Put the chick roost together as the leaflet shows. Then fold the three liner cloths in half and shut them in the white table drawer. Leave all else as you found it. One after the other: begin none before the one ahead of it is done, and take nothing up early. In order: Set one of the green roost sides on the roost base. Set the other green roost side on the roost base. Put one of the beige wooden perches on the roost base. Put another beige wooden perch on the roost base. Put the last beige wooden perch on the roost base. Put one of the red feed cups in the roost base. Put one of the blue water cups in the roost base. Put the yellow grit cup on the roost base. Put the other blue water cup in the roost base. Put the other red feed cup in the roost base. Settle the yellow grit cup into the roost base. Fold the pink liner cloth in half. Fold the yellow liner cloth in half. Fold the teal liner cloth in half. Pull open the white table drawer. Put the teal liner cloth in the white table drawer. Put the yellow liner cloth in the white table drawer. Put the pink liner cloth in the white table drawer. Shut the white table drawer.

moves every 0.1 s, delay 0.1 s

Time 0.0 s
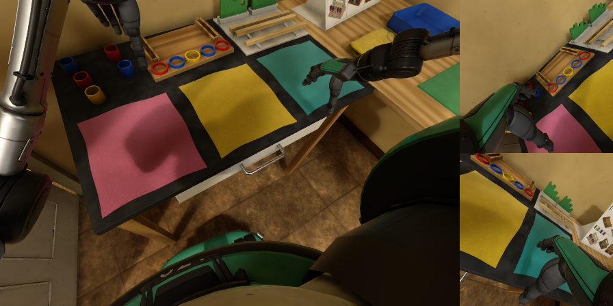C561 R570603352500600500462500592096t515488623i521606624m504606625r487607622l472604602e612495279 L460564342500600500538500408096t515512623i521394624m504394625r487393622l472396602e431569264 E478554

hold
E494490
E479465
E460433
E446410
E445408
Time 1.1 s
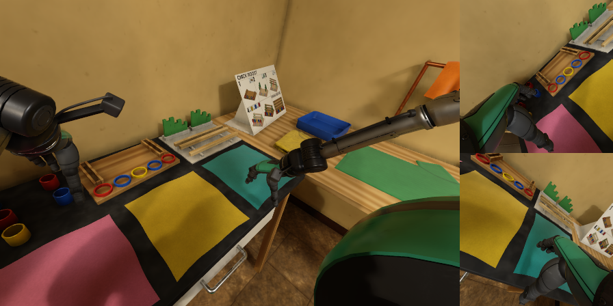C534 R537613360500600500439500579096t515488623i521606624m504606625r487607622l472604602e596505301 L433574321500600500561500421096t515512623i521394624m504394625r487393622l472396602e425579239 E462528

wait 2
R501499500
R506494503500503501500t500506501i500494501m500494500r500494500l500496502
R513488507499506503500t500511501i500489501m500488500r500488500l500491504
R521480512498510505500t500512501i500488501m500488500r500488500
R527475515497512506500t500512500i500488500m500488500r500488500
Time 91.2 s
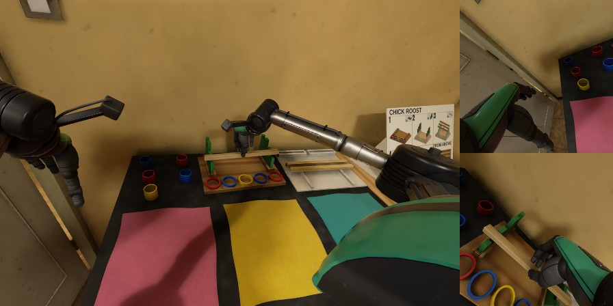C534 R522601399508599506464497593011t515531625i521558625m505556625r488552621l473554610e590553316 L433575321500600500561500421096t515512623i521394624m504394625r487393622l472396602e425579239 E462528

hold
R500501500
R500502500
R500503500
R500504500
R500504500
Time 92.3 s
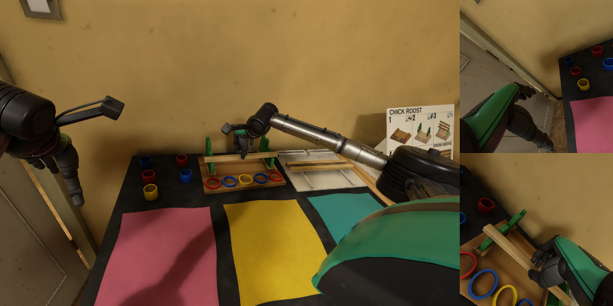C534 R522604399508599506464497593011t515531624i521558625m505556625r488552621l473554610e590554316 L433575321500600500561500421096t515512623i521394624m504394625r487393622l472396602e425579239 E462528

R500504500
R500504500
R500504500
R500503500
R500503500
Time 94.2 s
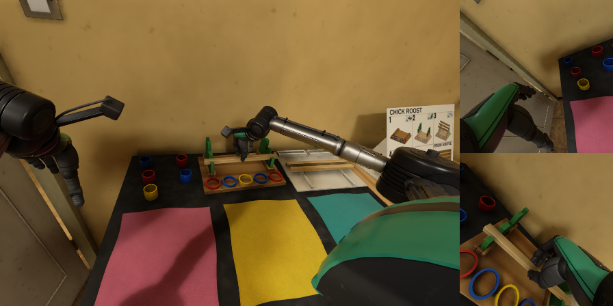C534 R522606399508599506464497593014t515530625i521559625m505557625r488552621l473554610e590554316 L433575321500600500561500421096t515512623i521394624m504394625r487393622l472396602e425579239 E462528

Rt500498500i500502500m500502500r500503500l500503500
Rt500495500i500505500m500506500r500507500l500506500
Rt500493499i500508500m500510500r500510500l500512500
Rt500496500i500507500m500509500r500509501l500510500
Rt500499500r499510501l500507500
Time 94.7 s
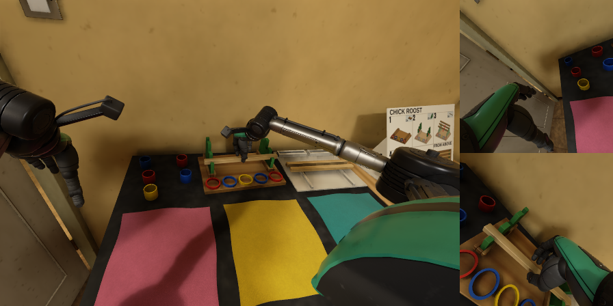C534 R522606399508599506464497593027t515524624i521566625m505566625r488562621l473565610e590554316 L433575321500600500561500421096t515512623i521394624m504394625r487393622l472396602e425579239 E462528

R500499500m499502500l500505499
R500495500i500501500
R500489500
R500483500
R503479499
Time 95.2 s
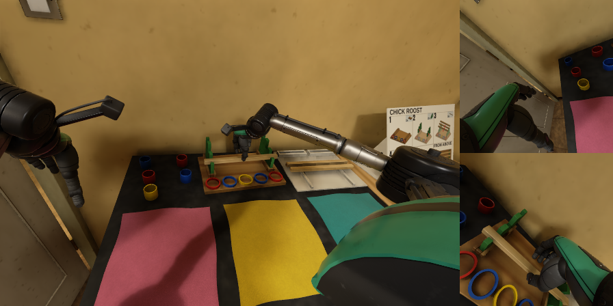C534 R522603399508599506464497593030t515524624i521569625m504569625r487570621l473572609e590554316 L433575321500600500561500421096t515512623i521394624m504394625r487393622l472396602e425579239 E462528

R518476499499502501500
R535475499499504502500
R545478499500504502500
R548482500500503502500
R549491505
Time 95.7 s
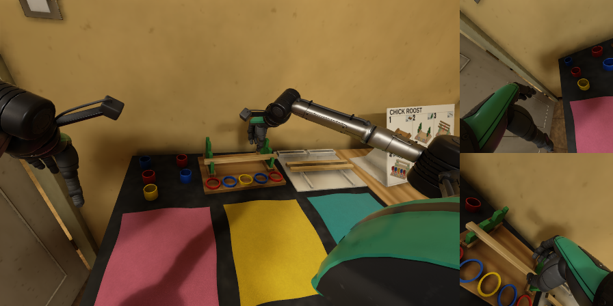C534 R536592398506600506469496595030t515524624i521569625m504569625r487570621l473572609e597545311 L433575321500600500561500421096t515512623i521394624m504394625r487393622l472396602e425579239 E462528

R550499510
R550504513
R551504514
R552504513
R551505512
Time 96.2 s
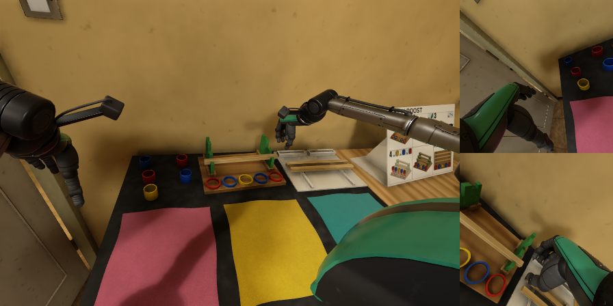C534 R562592404506600505469497595030t515524624i521569625m504569625r487570621l473572609e605535304 L433575321500600500561500421096t515512623i521394624m504394625r487393622l472396602e425579239 E462528

R550507512
R548511513
R545519514
R542525515
R540529515
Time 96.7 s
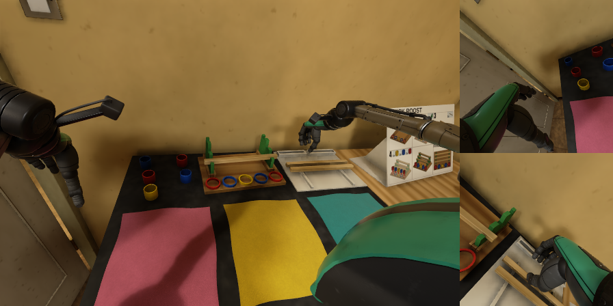C534 R586599411505600505469497595030t515524624i521569625m504569625r487570621l473572609e605535304 L433575321500600500561500421096t515512623i521394624m504394625r487393622l472396602e425579239 E462528

R539528514
R532524512
R523517509
R512509504
R505503501
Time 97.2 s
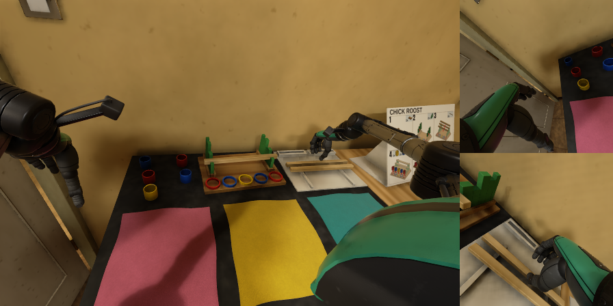C534 R602610417505600505469497595030t515524624i521569625m504569625r487570621l473572609e598547310 L433575321500600500561500421096t515512623i521394624m504394625r487393622l472396602e425579239 E462528

hold
hold
hold
R500502500
R500504500
R500506500
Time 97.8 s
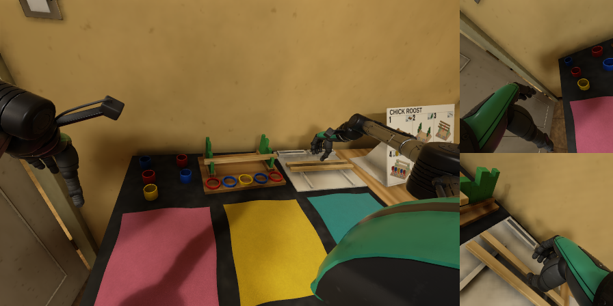C534 R603611417506600505469497595030t515524624i521569625m504569625r487570621l473572609e597548311 L433575321500600500561500421096t515512623i521394624m504394625r487393622l472396602e425579239 E462528

R500506500
R500506499
R500505499
R500505500
R500506500
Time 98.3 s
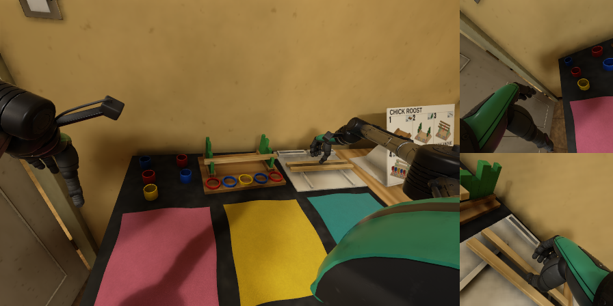C534 R603614417506600505469497595030t515524624i521569625m504569625r487570621l473572609e596549311 L433575321500600500561500421096t515512623i521394624m504394625r487393622l472396602e425579239 E462528

R500506500
R500506499
R500505499
R500505500
R500506500
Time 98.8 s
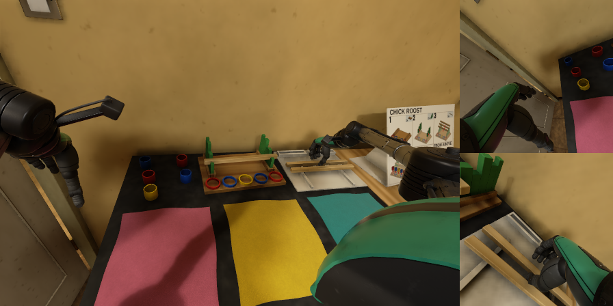C534 R603617417506600505469497595030t515524624i521569625m504569625r487570621l473572609e596551312 L433575321500600500561500421096t515512623i521394624m504394625r487393622l472396602e425579239 E462528

R500506500
hold
hold
hold
R500500499t500503500i500498500m500497500r500497500l500497500
R500500498t500505500i500496500m500495500r500495500l500495500
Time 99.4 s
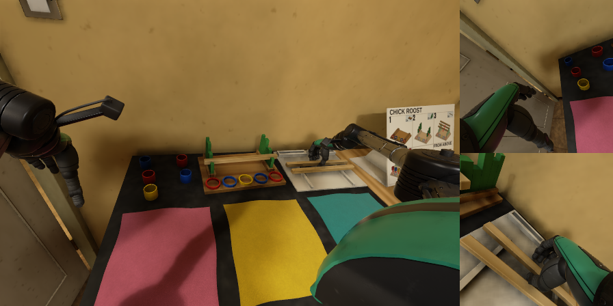C534 R603620417506600505469497595030t515524624i521569625m504569625r487570621l473572609e595552312 L433575321500600500561500421096t515512623i521394624m504394625r487393622l472396602e425579239 E462528

Rt500505500m500495500r500495500
R501499498t500505500i500496500m500495500r500495500l500496500
R501499498t500504500i500496500m500495500r500495500l500496500
Rt499504500i500496500m500495500r500495500l500496500
Rt499504500i500496500m500495500r500495500l500496500
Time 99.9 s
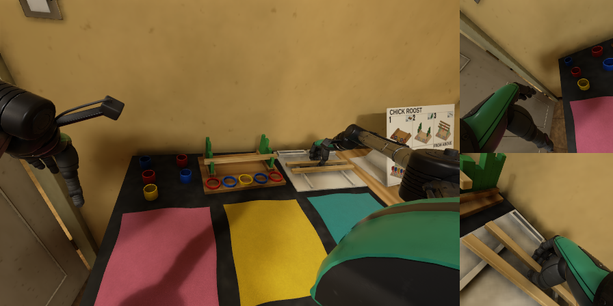C534 R603620416506600505469497595017t516531624i521564625m504562625r487562622l473565609e596551312 L433575321500600500561500421096t515512623i521394624m504394625r487393622l472396602e425579239 E462528

Rt500505500i500496500m500495500r500495500l500496500
Rt500502500i500499500m500499500r500496500l499495500
Rt501508497i500497499m500498498
Rt501515495i499494498m501497498
Rt502518493i499492497m501495497r501497499
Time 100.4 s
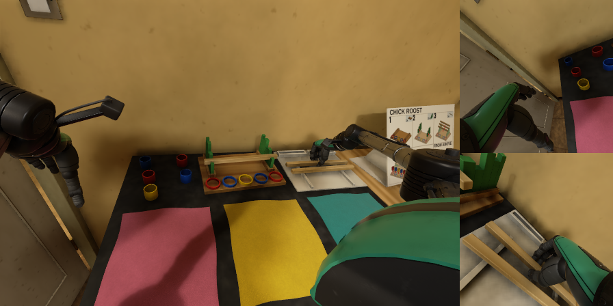C534 R603620416506600505469497595013t515532625i521561625m504559626r487557622l472558609e596551312 L433575321500600500561500421096t515512623i521394624m504394625r487393622l472396602e425579239 E462528

Rt501517494
Ri500491497m500494498l500498500
Ri500490497
hold
Rt500516495
hold
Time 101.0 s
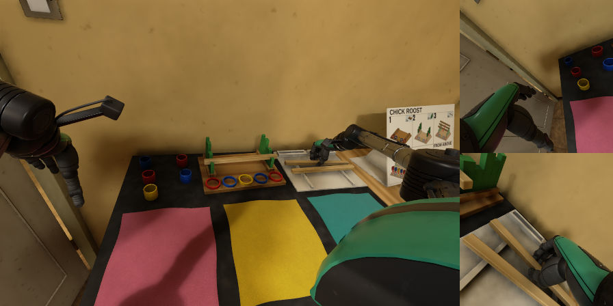C534 R603620416506600505469497595011t516534624i521561625m504558625r488556622l472556609e596551312 L433575321500600500561500421096t515512623i521394624m504394625r487393622l472396602e425579239 E462528

hold
R500497500
R500494500
R500491500
R500487499
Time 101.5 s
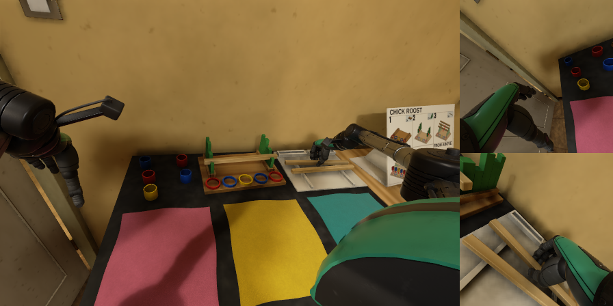C534 R603619416506600505469497595011t516534624i521561625m504558625r488556622l472556609e596551311 L433575321500600500561500421096t515512623i521394624m504394625r487393622l472396602e425579239 E462528

R501480496
R502475494
R501477493t499517494
R500483494
R500491497
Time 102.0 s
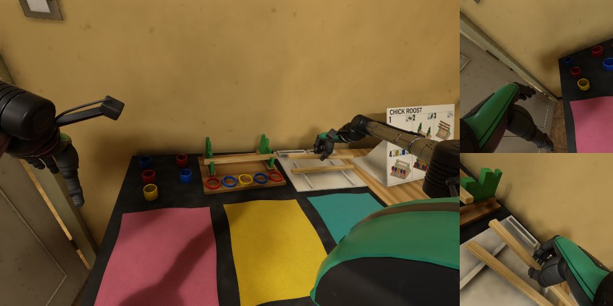C534 R604609414506600505469497595011t516534624i521561625m504558625r488556622l472556609e601544308 L433575321500600500561500421096t515512623i521394624m504394625r487393622l472396602e425579239 E462528

hold
hold
hold
R497494497500499501500
R494488495500497500500
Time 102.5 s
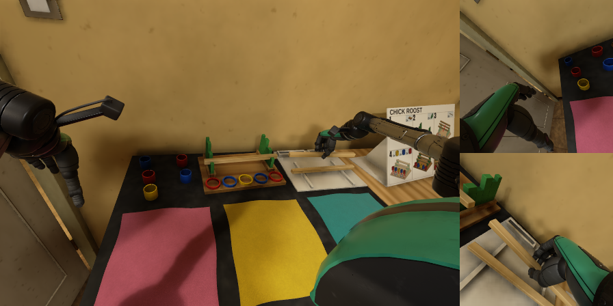C534 R604607413506600505469497595011t516534624i521561625m504558626r488556622l472556609e602542307 L433575321500600500561500421096t515512623i521394624m504394625r487393622l472396602e425579239 E462528

R491481493500494500500
R487478491500492500500
R481478491500493500500
R474483492500495500500
R464490493499497500500
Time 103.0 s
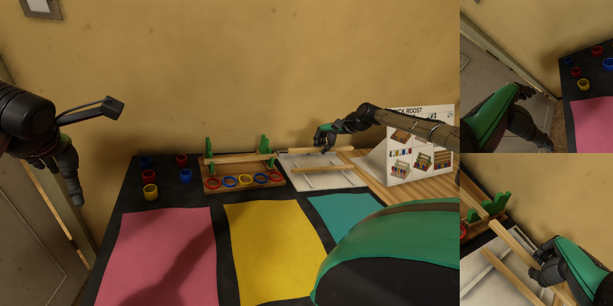C534 R598599410505600506460497592011t516534624i521561625m504558625r488556622l472556609e605535304 L433575321500600500561500421096t515512623i521394624m504394625r487393622l472396602e425579239 E462528

R456497494t498516495e502499496
R453499495e500502500
R452500496
R452500495
R451500495
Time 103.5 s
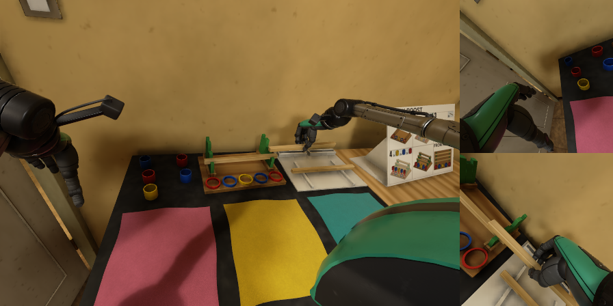C534 R577596407505600505458498591011t515533625i521561625m504558625r488556622l472556609e605533303 L433575321500600500561500421096t515512623i521394624m504394625r487393622l472396602e425579239 E462528

R452499495
R452499496
R452499496
R451500495
R452500495
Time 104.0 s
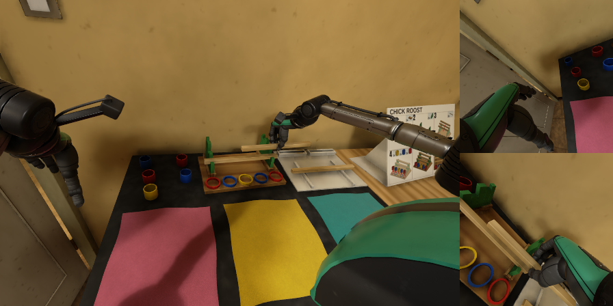C534 R552596405505600505458498591011t515533625i521561625m504558625r488556622l472556609e602540307 L433575321500600500561500421096t515512623i521394624m504394625r487393622l472396602e425579239 E462528

R453500495
R460500498
R467501501
R473502504e482513511
R476503505501499500500
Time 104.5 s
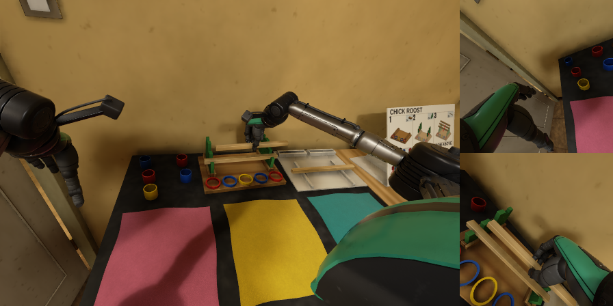C534 R530596403505600505458498591011t515533625i521561625m504558625r488556622l472556609e593551314 L433575321500600500561500421096t515512623i521394624m504394625r487393622l472396602e425579239 E462528

R481502504
R486502502
R492500501
hold
hold
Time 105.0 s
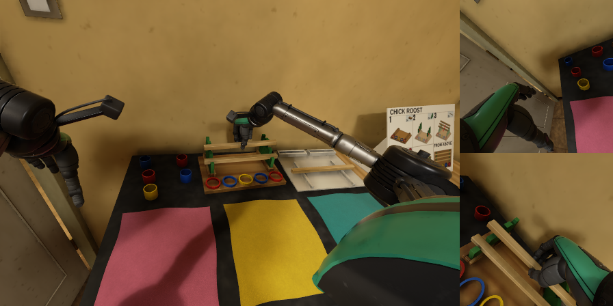C534 R521598405505600506457497590011t515533625i521561625m504558625r488556622l472556609e586555318 L433575321500600500561500421096t515512623i521394624m504394625r487393622l472396602e425579239 E462528

hold
R500500500500501500500
R499501502
R499501504499502500500
R499501504
R499500504
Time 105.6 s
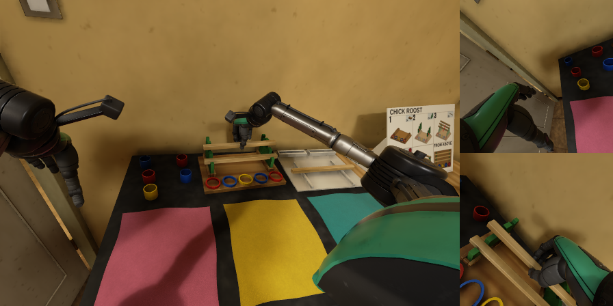C534 R521598406505600505459497591011t515533625i521561625m504558625r488556622l472556609e585556318 L433575321500600500561500421096t515512623i521394624m504394625r487393622l472396602e425579239 E462528

R499501503500501500500
R499501502
R499501501
R500501501
R500502501
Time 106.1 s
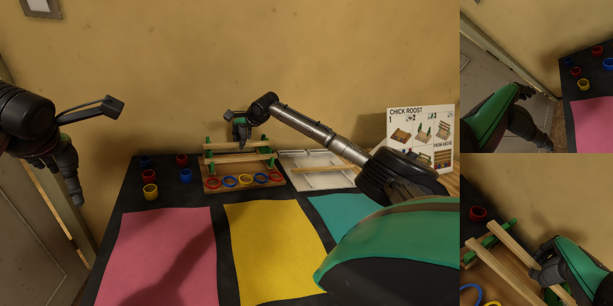C534 R520599407505600505460498592011t515533625i521560625m504558625r488556622l472556609e583557319 L433575321500600500561500421096t515512623i521394624m504394625r487393622l472396602e425579239 E462528

R500504500
R500504500
R500504500
R500503500
R500503500
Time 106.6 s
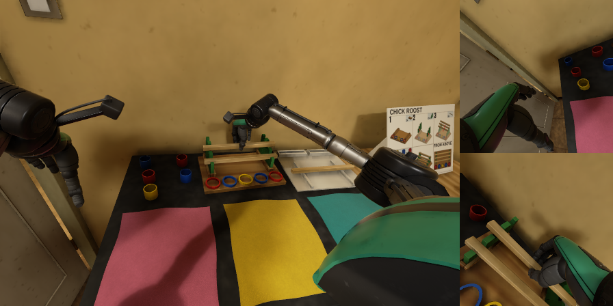C534 R520600407505600505460498592011t515533625i521560625m504558625r488556622l472556609e583557319 L433575321500600500561500421096t515512623i521394624m504394625r487393622l472396602e425579239 E462528

R500503500
R501503500
R501503499
R500503499
R500502499
